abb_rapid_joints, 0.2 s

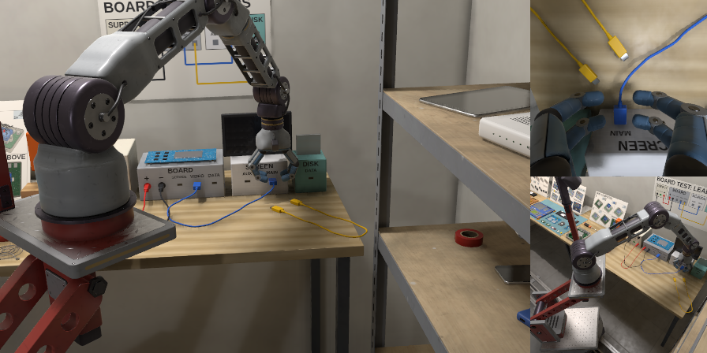R joints -14 62 75 0 42 -125, 878 163 860, 1 0 -100, -75 66 0, 35, tips 19 -26 131, 18 26 131, -18 26 131, -18 -26 131. Torso joints 518. Base. Camera -304 -957 1437, 68 66 -33, 69 -72 -3
MoveAbsJ [-13.9,62.1,75.3,-0.2,42.3,-124.5], vmax, fine, tool0;
g_MoveTo 35.3;
Set_thumb [18.6,-25.7,131.0];
Set_index [18.4,25.7,130.7];
Set_middle [-18.4,26.0,130.7];
Set_ring [-18.4,-26.0,130.8];
Set_torso [518.3];
Set_base [0.0,0.0,0.0];

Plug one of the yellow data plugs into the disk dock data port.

MoveAbsJ [-12.1,61.0,76.2,-0.1,42.5,-134.8], vmax, fine, tool0;
g_MoveTo 28.0;
Set_thumb [18.6,-24.0,130.0];
Set_index [18.4,20.8,129.2];
Set_middle [-18.4,21.9,129.2];
Set_ring [-18.4,-21.8,129.3];
